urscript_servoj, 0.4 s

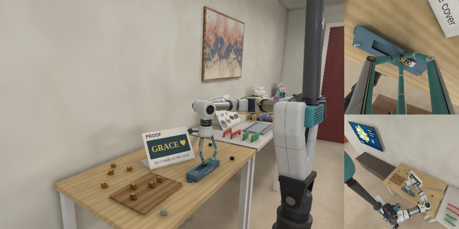R joints 86 32 -85 104 -96 93 -26, 460 -33 45, -2 -1 -100, 15 -99 1, 15, tips 0 -11 198, 14 6 199, -14 6 199. Torso joints 306. Base. Camera -222 870 544, 70 -68 -21, -69 -72 0
servoj([1.4990, 0.5503, -1.4847, 1.8125, -1.6800, 1.6265, -0.4615])
rq_move(234)
set_thumb([0.000, -0.011, 0.198])
set_index([0.014, 0.006, 0.199])
set_middle([-0.014, 0.006, 0.199])
set_torso([0.306])
set_base([0.000, 0.000, 0.0000])

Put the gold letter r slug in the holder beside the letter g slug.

servoj([1.5082, 0.5494, -1.4786, 1.8125, -1.6702, 1.6362, -0.4605])
rq_move(224)
set_thumb([0.000, -0.015, 0.198])
set_index([0.017, 0.008, 0.199])
set_middle([-0.018, 0.008, 0.199])
set_base([0.000, 0.000, 0.0002])
